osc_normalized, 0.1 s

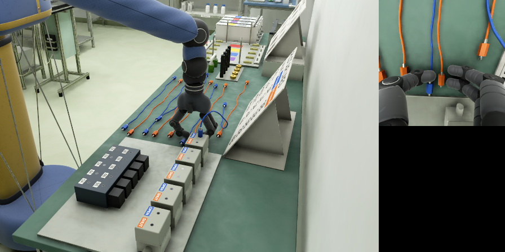R 943 -261 8, 1 0 -100, 100 -4 1, 22, tips 0 -24 158, 15 21 160, -15 21 160. Camera 1176 -1233 622, -22 84 -49, 97 26 2

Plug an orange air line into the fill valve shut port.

[0.001, -0.004, -0.004, 0.000, 0.000, 0.000, 0.80, 0.000, 0.028, 0.005, 0.000, -0.026, -0.002, 0.000, -0.024, -0.001]
